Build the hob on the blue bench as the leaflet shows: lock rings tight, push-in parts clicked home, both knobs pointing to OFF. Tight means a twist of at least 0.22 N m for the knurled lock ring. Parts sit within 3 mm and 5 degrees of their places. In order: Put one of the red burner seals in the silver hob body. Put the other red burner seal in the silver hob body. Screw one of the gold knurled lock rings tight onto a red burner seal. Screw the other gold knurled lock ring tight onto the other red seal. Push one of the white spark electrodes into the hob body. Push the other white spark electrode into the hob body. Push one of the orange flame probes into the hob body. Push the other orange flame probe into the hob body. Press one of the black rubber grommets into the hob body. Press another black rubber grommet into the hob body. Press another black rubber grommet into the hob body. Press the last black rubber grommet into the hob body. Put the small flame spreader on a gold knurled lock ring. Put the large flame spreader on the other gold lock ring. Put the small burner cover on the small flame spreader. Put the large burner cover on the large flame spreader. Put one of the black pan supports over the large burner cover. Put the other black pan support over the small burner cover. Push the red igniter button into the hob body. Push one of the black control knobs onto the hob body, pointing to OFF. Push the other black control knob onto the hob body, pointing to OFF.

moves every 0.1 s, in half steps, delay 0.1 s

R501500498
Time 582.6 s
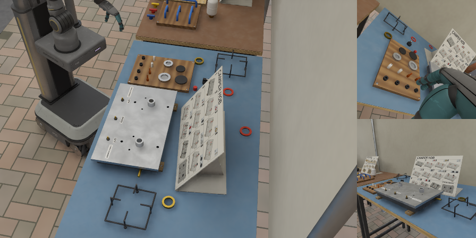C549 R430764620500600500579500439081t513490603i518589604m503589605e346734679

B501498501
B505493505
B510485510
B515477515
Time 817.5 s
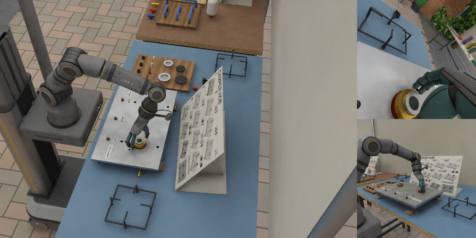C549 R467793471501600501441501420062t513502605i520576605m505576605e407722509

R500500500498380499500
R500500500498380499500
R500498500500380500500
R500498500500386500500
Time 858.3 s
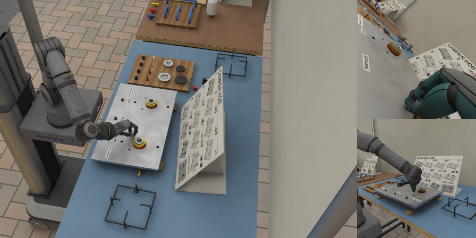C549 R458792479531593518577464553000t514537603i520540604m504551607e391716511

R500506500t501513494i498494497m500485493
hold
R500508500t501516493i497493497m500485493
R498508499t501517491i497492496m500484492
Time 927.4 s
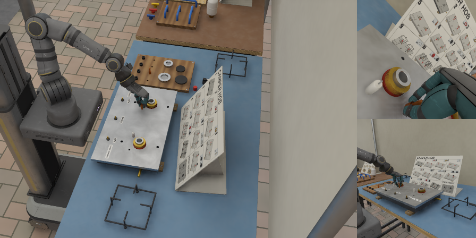C549 R467792518502600492587494451001t513529605i514547606m506538553e371719551

hold
hold
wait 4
R501502498
R501504498
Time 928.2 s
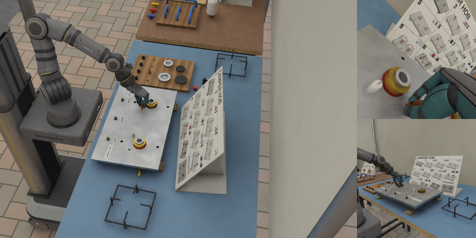C549 R467792518502600492587494451001t513529605i514547606m506538553e371719551

R501506498
R500508497
R500506497
hold
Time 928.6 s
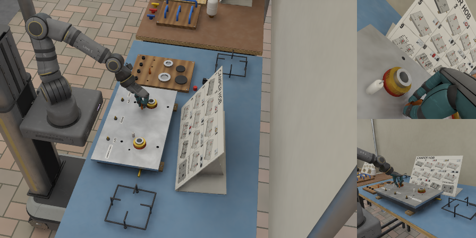C549 R467793518502600492587494451001t513529605i514547606m506538553e372719551

hold
hold
R500506497
hold
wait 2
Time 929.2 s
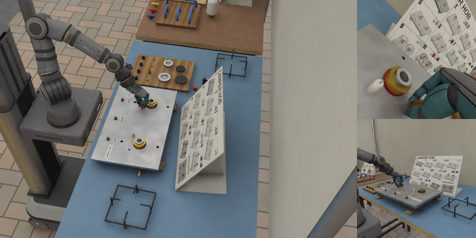C549 R467793518502600492587494451001t513529605i514547606m506538553e372719551

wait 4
R501506498
hold
hold
hold
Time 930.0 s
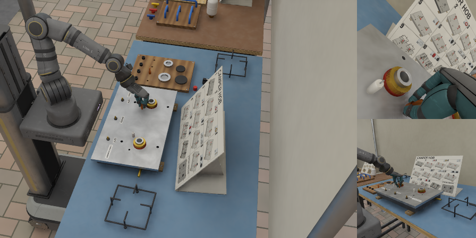C549 R467793519502600492587494451001t513529605i514547606m506538553e372719551

R501506496503500500500
R501504496504500501500
R499504494509500502500
R501504496509500502500
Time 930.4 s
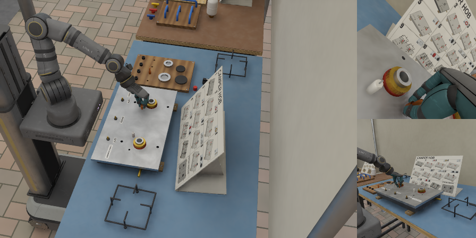C549 R467793518502600495587496451001t513529605i514547606m506538553e372719550

R501506496509500502500
R501506496509500502500
R501506496509500502500
hold
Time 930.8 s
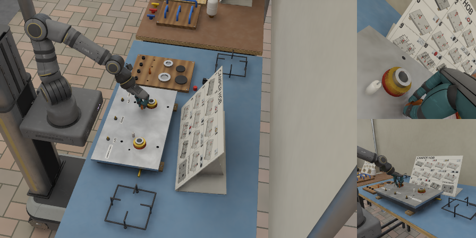C549 R467793518501600500587499450001t513529605i514547606m506538553e372717547

hold
hold
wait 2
R500506497
hold
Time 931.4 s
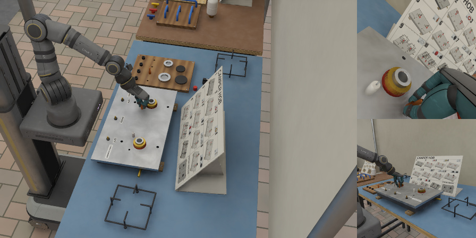C549 R467793518501600501587499450001t513529605i514547606m506538553e373717546

hold
hold
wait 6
R500508497500500500500t503515494i502487495
R500510497501500498500t503516494
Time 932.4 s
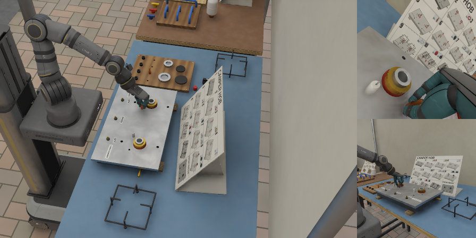C549 R467793518501600501587499450001t513529605i514547606m506538553e373717546

R498510496503500497500i502486494
R498508496502500494500t502515494
hold
R498506499
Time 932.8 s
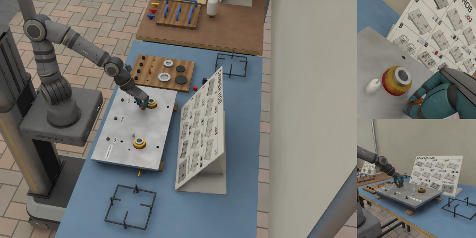C549 R467794518504600502587497450000t514530604i513548606m506538553e372717546

R500508497
R500510497
hold
Rt501514495
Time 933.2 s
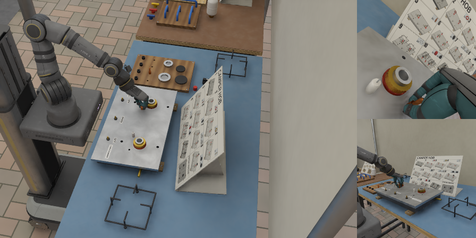C549 R467794518505600502587497450000t514530604i513548605m506538553e372717546

R500510497
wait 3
R500510497
hold
Rt500514495
hold
hold
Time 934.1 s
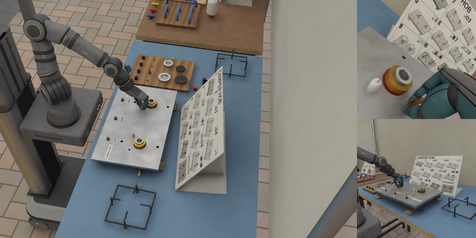C549 R467794518505600502587497450000t514530604i513547605m506538553e372717546

R500506497t499513496
R500502497t499512496i502487495
R500500497
R500498497t500512496i502488496
R500498497t500511496
R500498497
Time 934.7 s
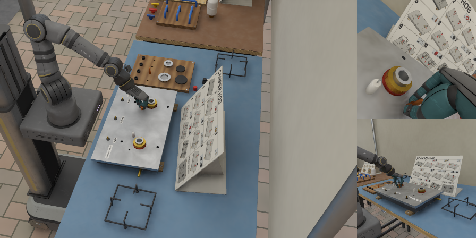C549 R467794518504600502587497450001t514530604i513548606m506538553e371717546

hold
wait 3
Ri502488496
Rt499510497
hold
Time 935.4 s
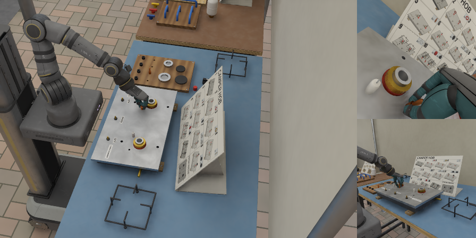C549 R467794518504600502587497450001t513529604i513548606m506538553e371717546

hold
hold
R500498497
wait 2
R500498497
hold
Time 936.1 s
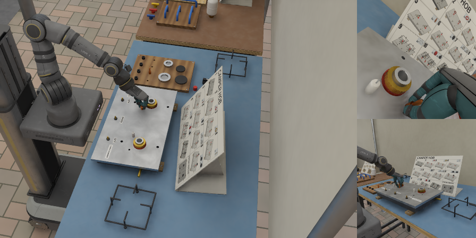C549 R467794518504600502587497450001t513529604i513548606m506538553e371717546

hold
hold
hold
hold
R500496497
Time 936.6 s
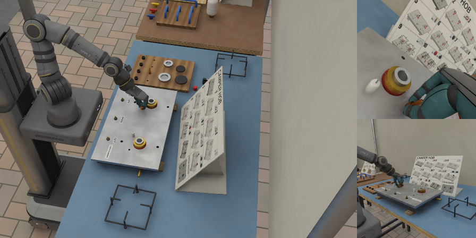C549 R467794518504600502587497450001t513529604i513548606m506538553e371717546

hold
hold
hold
hold
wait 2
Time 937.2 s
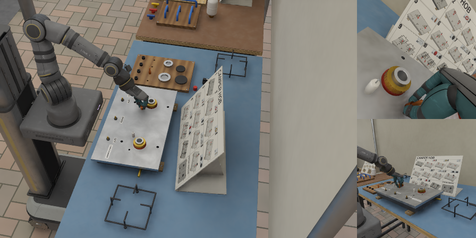C549 R467794518504600502587497450001t513529604i513548606m506538553e371717546

hold
R500500497
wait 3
Rt499507498i501493497
R500498497t500501500i500499500
R500496497t500499500i500501500
Rt500498500i500501500
R501498498t500498500i500502500
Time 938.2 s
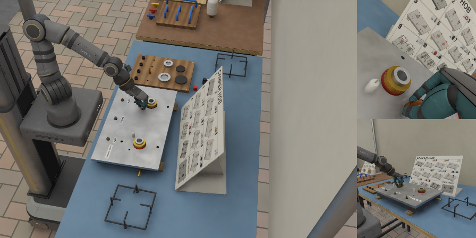C549 R467793518504600502587497450004t514527605i513550606m506538553e371717546

Rt500497500i500502500
Rt499493500i499509499m500499502
Rm500498504
Rm500499506
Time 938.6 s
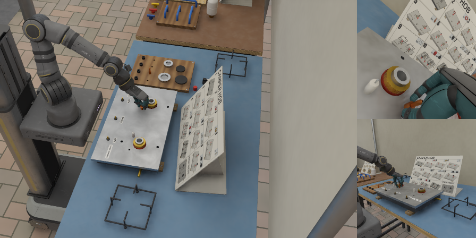C549 R467793518504600502587497450012t513522605i513556605m506537555e371717546

Rm500501504
Rm500500503
Rm500500502
hold
Rm500500502
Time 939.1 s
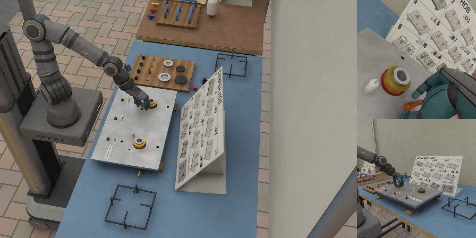C549 R467793518504600502587497450015t513520605i512559605m506536561e371717546

hold
Rm500500502
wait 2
R501488498
R501472498500500503500
R503448500501502506500
R502432507499500507500
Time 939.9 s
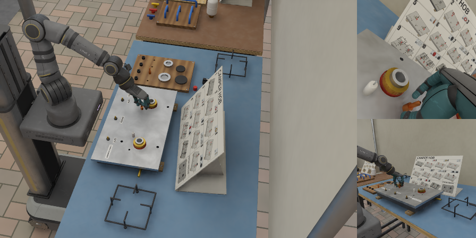C549 R467789518503600502587499450015t513520605i512559605m506536562e370717546

R500438526498488506500
R496454549497476503500
R495472566499468502500
R493480575500466500500
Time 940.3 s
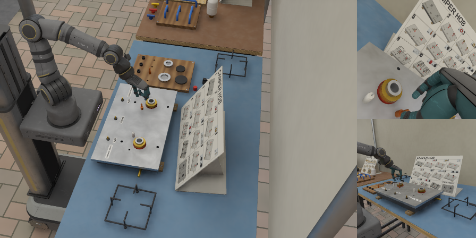C549 R467780523500600501591500458015t513520605i512559605m506536562e365718546

R496490577502464501500
R502496577502464501500
R509502577502462501500
R511504579500462500500
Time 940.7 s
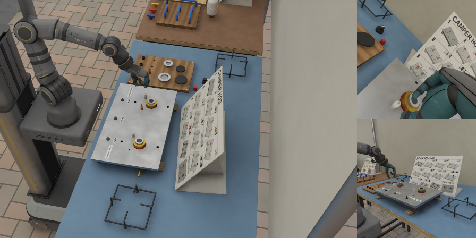C549 R466778538500600500598500479015t513520605i512559605m506536562e363718543

R512506580500464500500
R512506580501464498500
R511506579503464500500
R509506577503464500500
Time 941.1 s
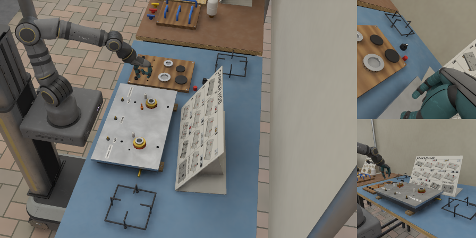C549 R468779553500600500600500503015t513520605i512559605m506536562e367716539

R509514580502466501500
R510524583500466500500
R511536587500468500500
R513544588501470498500
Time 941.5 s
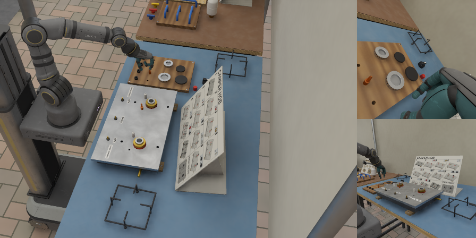C549 R470782568499600500597501525015t513520605i512559605m506536562e375714535

R515552582503474500500
R514556571503476500500
R512566549503484500500
R508576525
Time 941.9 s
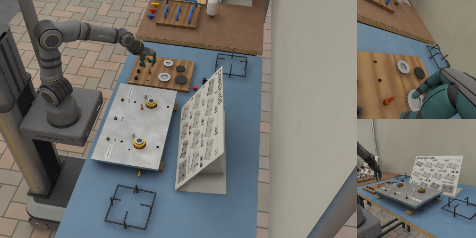C549 R472792582499600500592501540015t513520605i512559605m506536562e392715528

R504570508
R500550503
R498526499
hold
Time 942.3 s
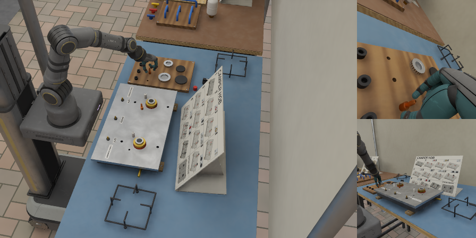C549 R473804585499600501591500542015t513520605i512559605m506536562e399716527

hold
R501498498
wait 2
R500502500t500503500i500498500
R500504500t500507499i501494499m500500499
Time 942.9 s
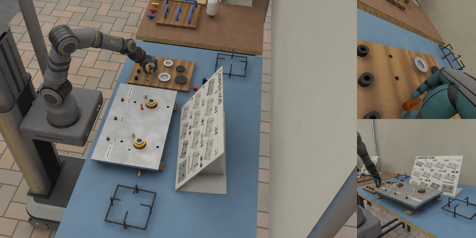C549 R473804585500600501591500542015t513520605i512559605m506536562e399716527

R500504500t500501500i500499500m500500501
R500502500t501504499i501496499m499500500
Rt500499500i500500501m499500501
Rt500502500i500498500
